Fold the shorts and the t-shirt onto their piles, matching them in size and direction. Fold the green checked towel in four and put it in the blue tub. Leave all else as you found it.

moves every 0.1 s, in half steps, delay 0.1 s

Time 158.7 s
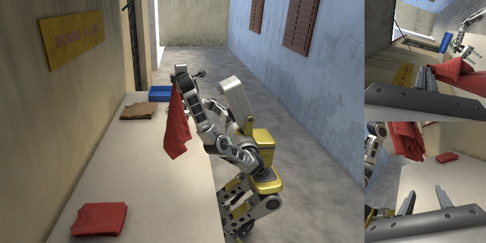C527 R487682584485534407401500516050e552683675 L491580525488509599504600492003e529640466

R483494481496490501500 L509500502
R478492477494488499500 L509500504500502500500
R475490473494484499495 L511500503500502500500
R474490469494482499500 L511500503500502500500
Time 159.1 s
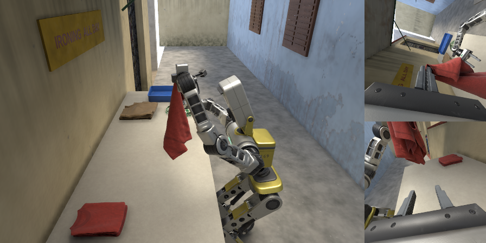C527 R483681580493531405400501508050e542683671 L492580526489509599504600492003e529640465

R473490465494482499500 L513500503500504500500
R475488463492480500500 L514500505
R478488460492480500496 L514500505500502500500
R482488459492480500500 L514500505500504500500
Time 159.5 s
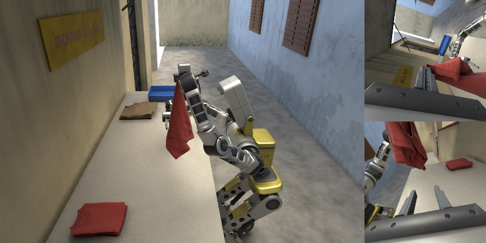C527 R478678572508525404400501492040e530684662 L495580527491509599504600491003e529641464

R488488458492478500500 L514500505
R491490455494480499500 L514500507500504500500
R495490454496480499500e460492452 L514498507
R497488453496480499500 L514498507500504500500
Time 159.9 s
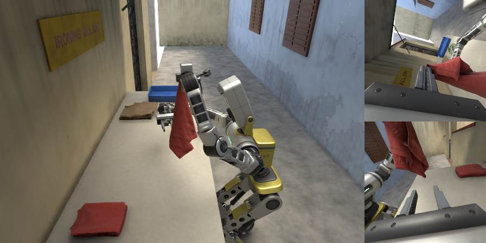C527 R475676562523520405403501476041e519684651 L498580528494509599504600491003e529641464

R497488453496482499500 L514500505500504500500
R499488455496482499500 L512500505500504500500
R499490455496482499500 L511500503500504500500
R500492457496484499500 L512500505500504500500
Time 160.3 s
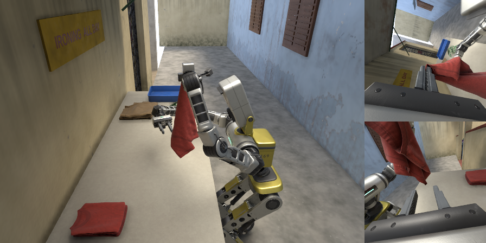C527 R475673552537517409407500462041e511683639 L501580529496509600504600491003e528642464

R501492461498486499500 L509500504500504500500
R500492467498488499500 L507500504500504500500
R499494471498490500493 L505500503
R499496480498494500500 L503500503
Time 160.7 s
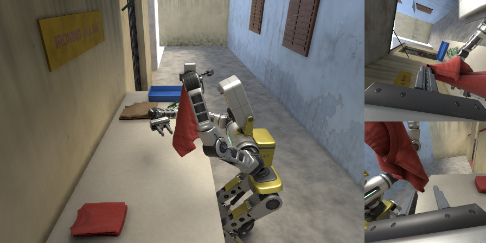C527 R475672544547515413412500452041e507683628 L503580530499509600504600491003e528642464

R501496485498496499500 L502500501500502500500
L502500501
hold
hold
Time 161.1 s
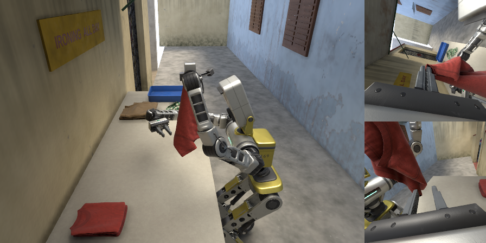C527 R475671541550513414413500450034e506683626 L503580530500509600504600491003e528642464

hold
hold
hold
hold
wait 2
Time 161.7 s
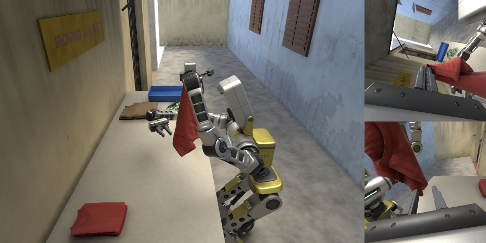C527 R475671541549513414413500450034e506683626 L503580530500509600504600491003e528642464

hold
hold
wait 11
R504502493
R509502486
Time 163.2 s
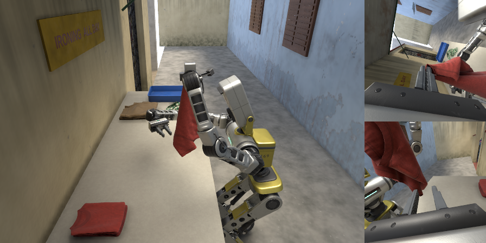C527 R475671541549513414413500450034e506683626 L503580530500509600504600491003e528642464

R513504476
R516504472
R519504467
R522504462
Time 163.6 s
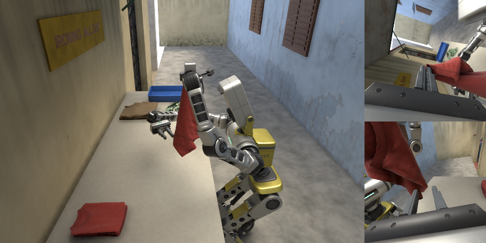C527 R478672534550513414413500450034e506684625 L503580530500509600504600491003e528642464

R522506462
R522506462e498492492
R520504464e498496490
R517502469500500502504e497500488 Le505500495
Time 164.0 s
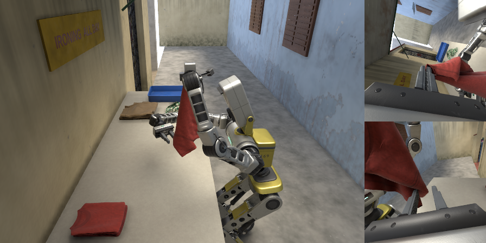C527 R483673526549513414413500450034e505683623 L503580530500509600504600491003e528642465

R513504478
R510502483500500500500
hold
hold
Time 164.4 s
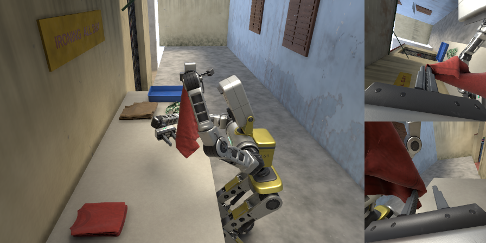C527 R485674522550514414413500450038e505684621 L503580530500509600504600491003e529642464

hold
hold
hold
hold
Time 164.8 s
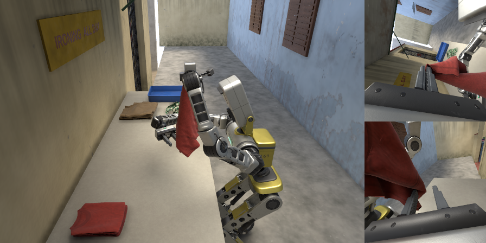C527 R485674522550514414413500450038e505684622 L503580530500509600504600491003e529642464

R500500500500500500492
hold
hold
hold
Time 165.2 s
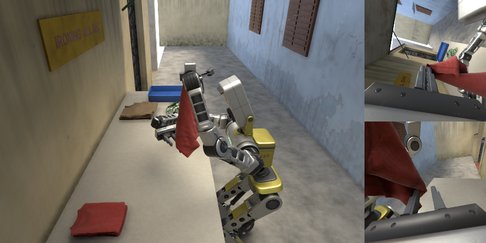C527 R485674522550514414413500450030e505684622 L503580530500509600504600491003e529642464

R500500500500500500491
hold
R500500500500500500491
hold
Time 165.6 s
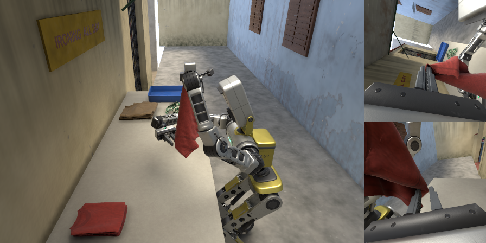C527 R485674522550514414413500450012e505684622 L503580530500509600504600491003e529642464

R500500500500500500494
R500500500500500500494
hold
hold
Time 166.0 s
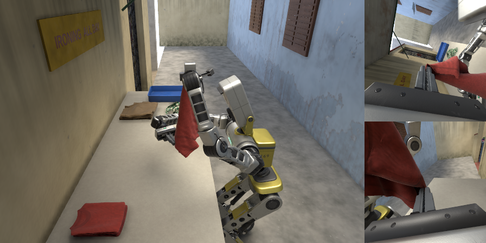C527 R485674522550514414413500450002e505684622 L503580530500509600504600491003e529642464

hold
hold
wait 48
R499496506502502500500 L499500496500498502500
R499494515504504501500 L500502492499498504500
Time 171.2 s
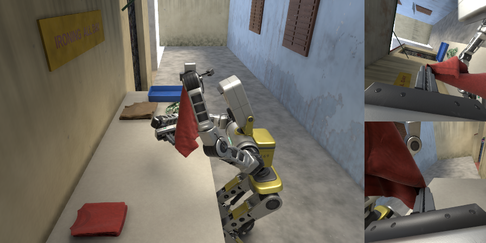C527 R485674522549514414413500450002e505684622 L503580530500509600504600491003e529642464

R497490523507508502500 L499504488497496505500
R495486530509510504500 L498504484497496505500
R495482538514514505500 L499506480495494505500
R496478544515516504500 L498508476494492508500
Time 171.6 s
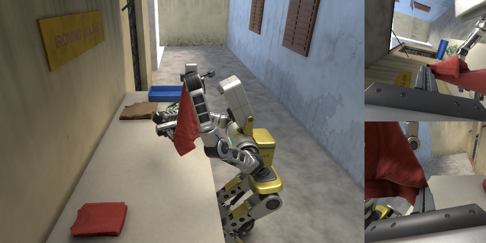C527 R485671528543520412410501456002e506681627 L503581527497511599500599489003e529642462

R498474550518518506500 L500508475494492510500
R496472552518518506500 L498510474494492510500
R494472553518520506500 L495512472492490510500
R496472552520520505500 L495512472492490510500
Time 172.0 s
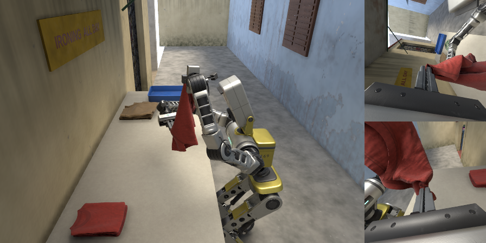C527 R483665541527535411404502471002e514670640 L503583521488516598493598483003e532642458

R498468552520520507500e538450536 L498512474492492510500
R498468550520520507500 L498512476492492510500
R499468548519516512500 L497514478490490511500
R501468545516510517500 L497514478488490509500
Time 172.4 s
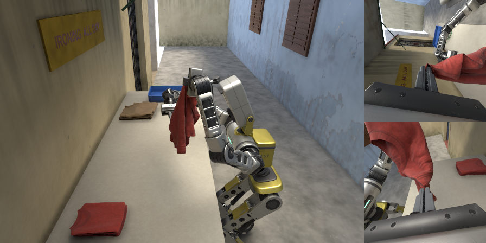C527 R483658552512550414401498486002e521661647 L502586515480521596487596476003e534643454

R501466545515504521500 L497516478488490509500
R503466545516500525500 L495518479488490511500
R504466542516500525500 L495518479488490509500
R507464539516500525500 L495518481486490510500
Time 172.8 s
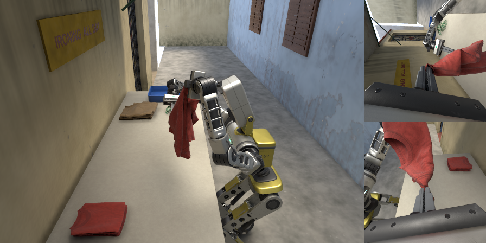C527 R483651560502560420402485487002e525656649 L501590511472527592483593467003e536643452

R507464539516500525500 L497518480486490510500
R509466539516500525500 L495518481488490509500
R509466537516500525500 L496520483488490511500
R509464537517500527500 L496520484486490512500
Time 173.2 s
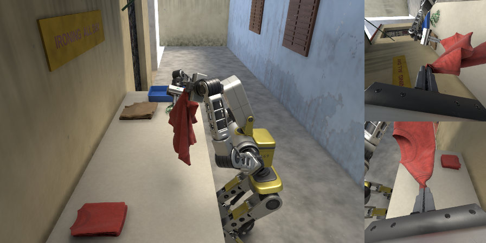C527 R485642570487569429407466484002e531649650 L500594506461534586478587456003e539645448

R510464535517500527500e527472502 L494520485486490510500
R510464533516500525500e527472502 L497518486488490509500
R509464529516500525500 L495518489488490509500
R508464525516502525500 L495518489488490509500
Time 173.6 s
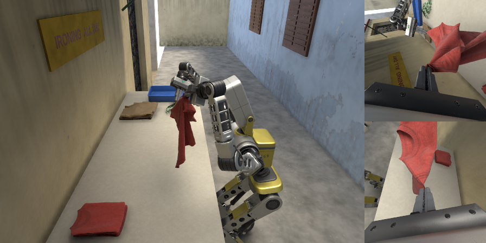C527 R488634577473573438416450478002e537644651 L499599503452539579476580445003e541646445

R508466525512508524500 L496516491485492508500
R508464523508514523500 L496514493485492506500
R508464523503518522500 L497514495487492505500
R507464521503520522500 L496516491487492505500
